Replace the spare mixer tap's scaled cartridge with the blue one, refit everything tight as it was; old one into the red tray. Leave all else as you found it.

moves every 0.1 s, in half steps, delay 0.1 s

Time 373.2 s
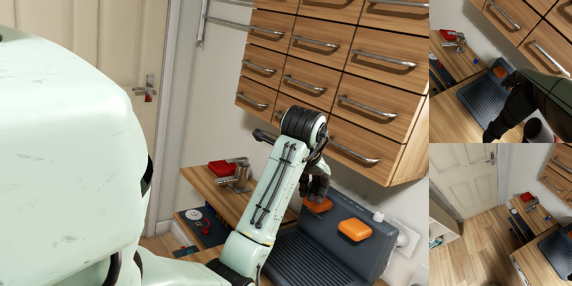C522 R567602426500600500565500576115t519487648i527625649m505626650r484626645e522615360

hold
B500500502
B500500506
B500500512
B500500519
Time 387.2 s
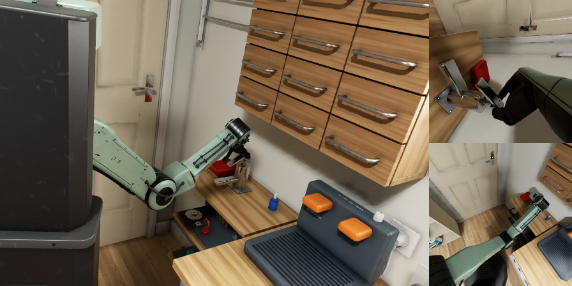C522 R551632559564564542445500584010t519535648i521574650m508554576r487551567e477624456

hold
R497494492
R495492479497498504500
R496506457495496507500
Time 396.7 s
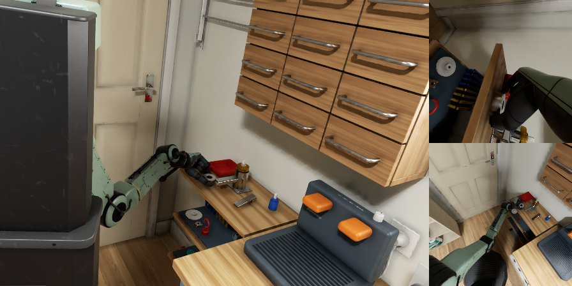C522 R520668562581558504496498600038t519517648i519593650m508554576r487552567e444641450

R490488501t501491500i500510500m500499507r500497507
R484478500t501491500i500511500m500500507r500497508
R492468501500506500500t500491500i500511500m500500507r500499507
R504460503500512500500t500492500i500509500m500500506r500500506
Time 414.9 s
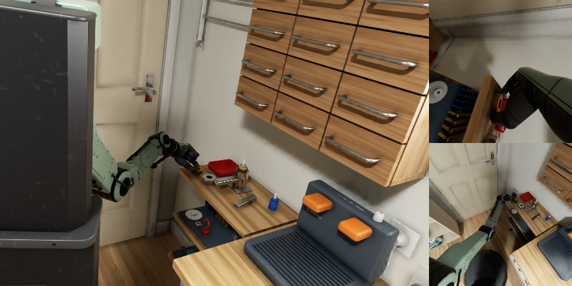C522 R507668582579562504494500600027t520524649i519587650m508554575r486552568e443631467

Rt500499500i500501500
hold
Rt500499500i500501500
R500500500500502500500
Rt500498500i500502500
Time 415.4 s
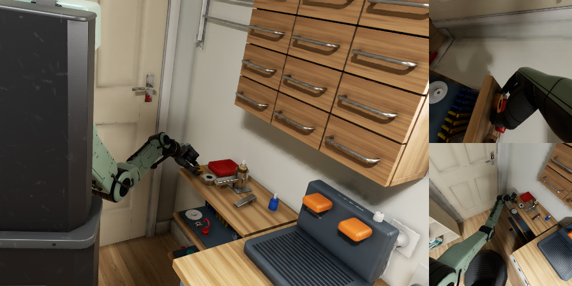C522 R507668582579561505494500600030t519522649i519589650m508554575r486552568e443631467

R498498500t500494500i500507500m500499504r500499503
R490488499t500491500i500511500m500499507r500499506
R484474498t500490500i500511500m500500507r500499506
R493466491500496500500m500500507r501499506
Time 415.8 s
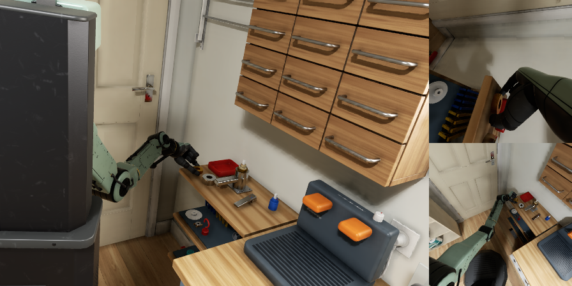C522 R506667582579561504494500600038t519517649i519595650m508553579r486551571e442631466

R509458483500492500500m500500507r501499505
R535450469500490500500m500500506r501498505
R555442458500486500500m500500504
R568440453500484500500r500499502
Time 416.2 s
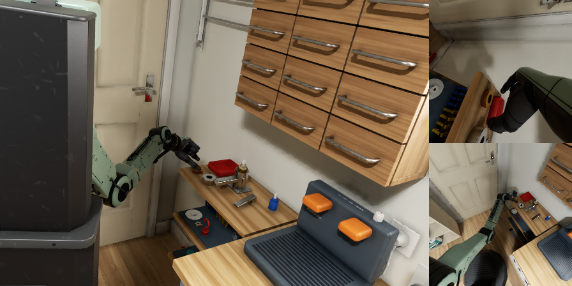C522 R510657577578561510488500599048t519510649i519602650m508553588r487549578e445635461

R572442452500484500500
R574446452500484500500
R578446453500484500500
R580448453500484500500
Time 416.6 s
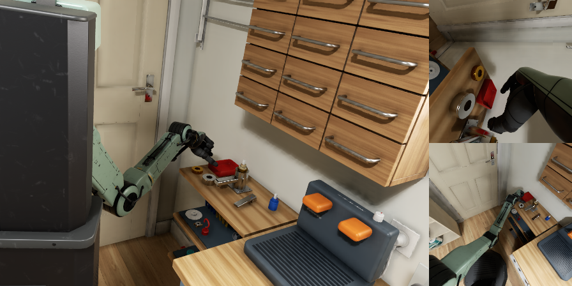C522 R523646568577561519476500597048t519510649i519602650m508553589r487548580e452636457

R579456455498484500500
R572466462498486500500
R563476473500490500500
R545496484500494502500
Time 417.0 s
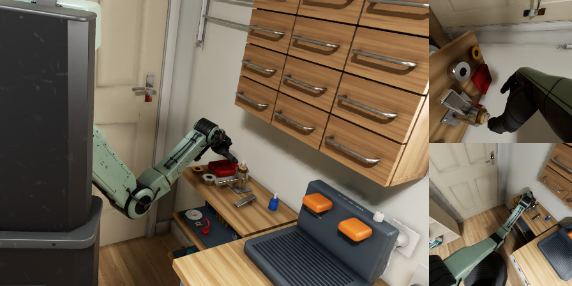C522 R540636559574561528464500593048t519510649i519602650m508553589r487548580e463633454

R529508496500496502500
R514510500
R504504501
hold
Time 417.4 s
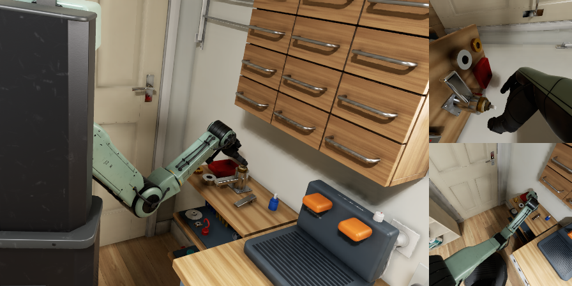C522 R547636557572562531461500592048t519510649i519602650m508553589r487548580e468631454

hold
hold
R510512503t500502500i500499500
R517522507t500506500i500495500
R517524507t500509500i500492500
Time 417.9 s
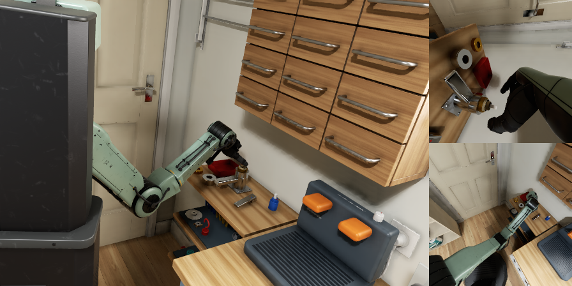C522 R548637558573562531461500592048t519510649i519602650m508553589r487548580e468630454

R515520506t500511500i500489500
R513518506t500511500i500489500
R512516504t501510500i501489500
R508512503t500509500i501489500
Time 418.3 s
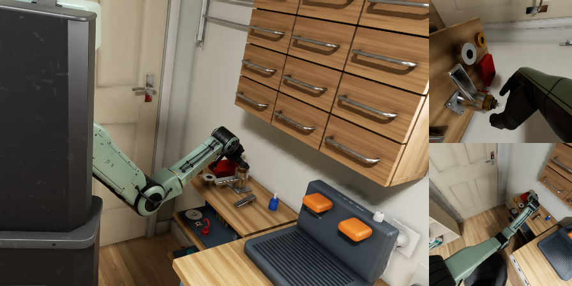C522 R552642559573562531461500592029t519523649i519589650m508552589r487548580e470629455

R504506503t500509500i501489500
R502502502t500509500i501488500
Rt500510500i500494500
Rt500509500i501494500
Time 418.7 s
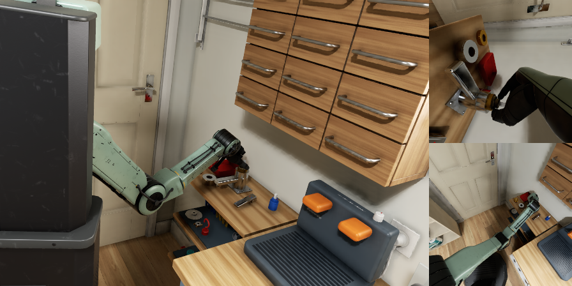C522 R553644560573562531461500592014t519532649i521578650m508552589r487548580e470629455

Rt500500499i500497499
Rt501503498i501491497m500500498r500500498
R500498500t501508497i502486496m500500496r500500496
R500484500t501512497i502487496
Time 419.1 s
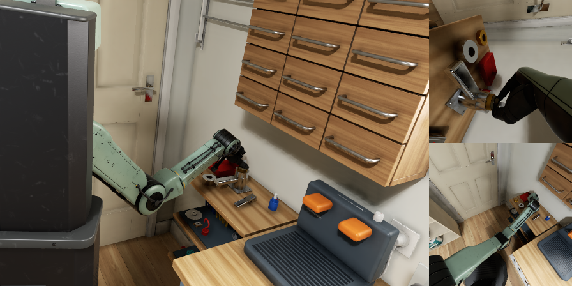C522 R553644560573562531461500592010t520535649i521574650m508553589r487548579e470629455

R500466498t501513497m500500496r500500496
R498454498t501514496i502487496m500500496r500500497
R496454501t500509498i501491498m500500496r500500497
R484460510t500506499i501494499m500500496r500500497
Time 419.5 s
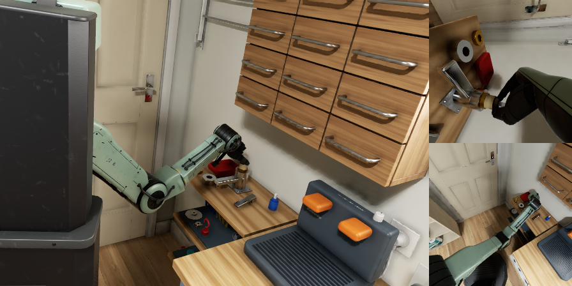C522 R552636560573561531461500592008t520536648i521573650m508553583r487548574e471627456

R468466522t500505499m500500496r500501497
R453476542r500501497
R444484563i501494498m500500497
R450500576m500501498r500501498
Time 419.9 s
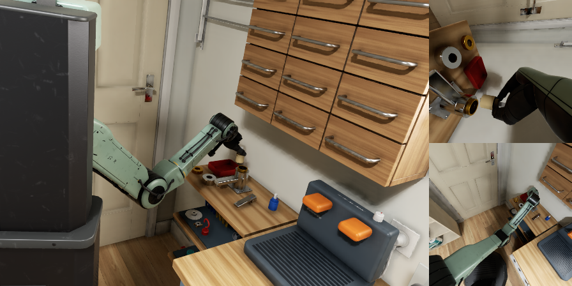C522 R546630565572562531461500592009t519535649i521573650m508553579r487549571e470626460

R463518584t501507498i501493498m500501498
R478536584r499502499
R489550577t501509498i501492498m500500499r499501499
R497558562t501510498i501490497
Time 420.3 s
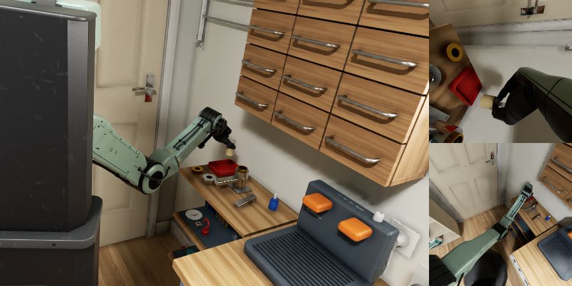C522 R538634583573562530461500592010t520535648i521573650m508554577r487551569e466620470

R501560547t501511497i502488496m500500499
R502552525t501513497i502487496r500501499
R503540508t501514496i502486495
R502522500
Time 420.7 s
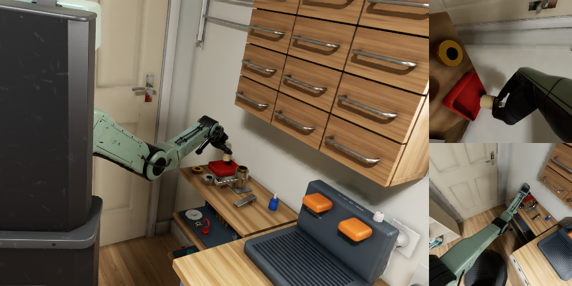C522 R538646593573562530461501592009t520535648i521573650m508554576r486551568e467613476

Rt501510497i501491497
Rt501508498i501493498
Rt501506499i501495499
R500502500r500499501
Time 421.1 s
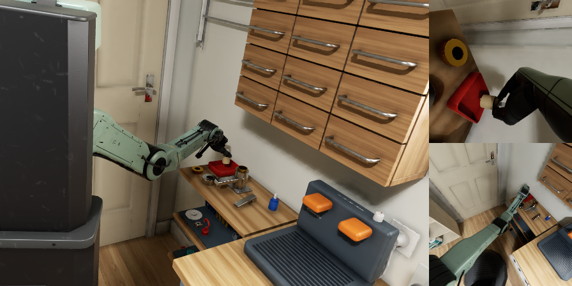C522 R538649594573562531461500592009t520535648i521573650m508554576r486552567e467613476

R500514498504504501500m500500501
R501528496508506503500i501493498
R501532496508506503500
R502526498
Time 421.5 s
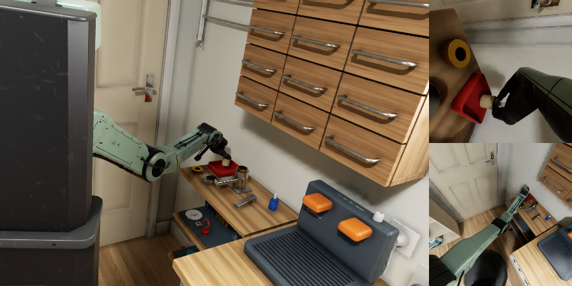C522 R538652593572562531463497593009t520535649i521574650m508554576r486551568e466615475

R500522500
R498518500
R498510500
hold
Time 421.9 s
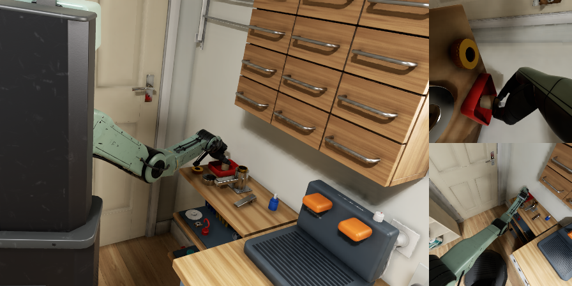C522 R538658593573561531465495593010t520535649i521573650m508554577r486551568e466615474

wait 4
R500502500
hold
hold
Rt501503499i500497499
R500502500500498500500t501500500i500499500
Rt500499500i500501500
